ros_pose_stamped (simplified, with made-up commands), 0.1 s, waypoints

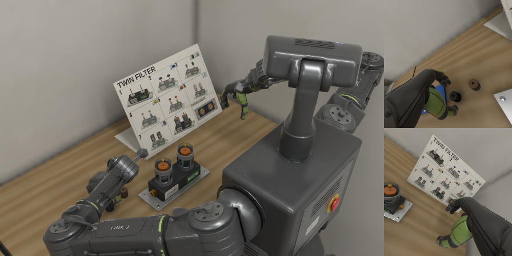R 416 -324 1029, 1 1 -100, 100 -9 1, 67, tips 15 6 125, 24 88 126, 6 88 125, -10 40 66, -21 39 59. L 537 139 873, 1 0 -100, -99 -17 -1, 55, tips 15 -12 124, 24 -82 125, 7 -82 126, -10 -40 66, -21 -39 60. Base. Camera -261 610 1862, 53 -57 -62, -73 -68 1
right_pose: {position: {x: 0.4157, y: -0.3237, z: 1.0291}, orientation: {x: -0.739, y: -0.673, z: -0.005, w: 0.000}}
right_gripper: {position: 0.0673}
right_thumb: {thumb_x: 0.0147, thumb_y: 0.0059, thumb_z: 0.1246}
right_index: {index_x: 0.0236, index_y: 0.0881, index_z: 0.1255}
right_middle: {middle_x: 0.0058, middle_y: 0.0882, middle_z: 0.1254}
right_ring: {ring_x: -0.0096, ring_y: 0.0399, ring_z: 0.0658}
right_little: {little_x: -0.0212, little_y: 0.0386, little_z: 0.0591}
left_pose: {position: {x: 0.5366, y: 0.1393, z: 0.8728}, orientation: {x: -0.765, y: 0.645, z: -0.004, w: 0.001}}
left_gripper: {position: 0.0553}
left_thumb: {thumb_x: 0.0153, thumb_y: -0.0117, thumb_z: 0.1242}
left_index: {index_x: 0.0240, index_y: -0.0819, index_z: 0.1253}
left_middle: {middle_x: 0.0067, middle_y: -0.0820, middle_z: 0.1256}
left_ring: {ring_x: -0.0098, ring_y: -0.0398, ring_z: 0.0664}
left_little: {little_x: -0.0215, little_y: -0.0391, little_z: 0.0596}
base: {forward: 0.0000, left: 0.0000, turn_left: 0.000}

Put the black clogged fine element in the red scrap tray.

right_pose: {position: {x: 0.4082, y: -0.3573, z: 1.0248}, orientation: {x: -0.718, y: -0.696, z: -0.001, w: 0.001}}
right_gripper: {position: 0.0672}
right_thumb: {thumb_x: 0.0146, thumb_y: 0.0062, thumb_z: 0.1246}
right_index: {index_x: 0.0235, index_y: 0.0879, index_z: 0.1255}
right_middle: {middle_x: 0.0058, middle_y: 0.0886, middle_z: 0.1254}
right_little: {little_x: -0.0205, little_y: 0.0388, little_z: 0.0591}
left_pose: {position: {x: 0.5375, y: 0.1391, z: 0.8730}, orientation: {x: -0.763, y: 0.646, z: -0.006, w: 0.003}}
left_gripper: {position: 0.0551}
left_thumb: {thumb_x: 0.0153, thumb_y: -0.0116, thumb_z: 0.1242}
left_index: {index_x: 0.0240, index_y: -0.0821, index_z: 0.1253}
left_ring: {ring_x: -0.0098, ring_y: -0.0399, ring_z: 0.0655}
left_little: {little_x: -0.0210, little_y: -0.0393, little_z: 0.0589}
base: {forward: -0.0001, left: 0.0002, turn_left: 0.000}
